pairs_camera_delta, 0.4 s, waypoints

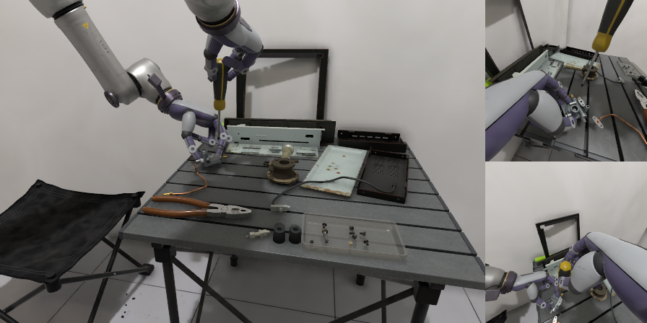R -42 -174 642, -34 51 79, 79 -30 53, 19, tips 14 33 136, 24 68 138, 6 68 138, -11 28 71. L -80 -16 770, 20 95 -23, -95 13 -28, 30, tips 17 -29 136, 24 -73 137, 6 -79 137, -11 -28 70. Camera 320, -1 -91 -40

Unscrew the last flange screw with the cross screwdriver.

R: position x=-3 y=+3 z=+3 rotation rx=+0.3 ry=+30.5 rz=+18.0 grip=-15 thumb thumb_x=+4 thumb_y=+26 thumb_z=-9 index index_x=-1 index_y=-12 index_z=-4 middle middle_x=+0 middle_y=-14 middle_z=-6 ring ring_x=+0 ring_y=+0 ring_z=+0 | L: position x=-1 y=+5 z=+0 rotation rx=+0.1 ry=+0.0 rz=+0.2 grip=-15 thumb thumb_x=-4 thumb_y=-16 thumb_z=-4 index index_x=+1 index_y=+3 index_z=-1 middle middle_x=-1 middle_y=+15 middle_z=-5 ring ring_x=+0 ring_y=+0 ring_z=+0
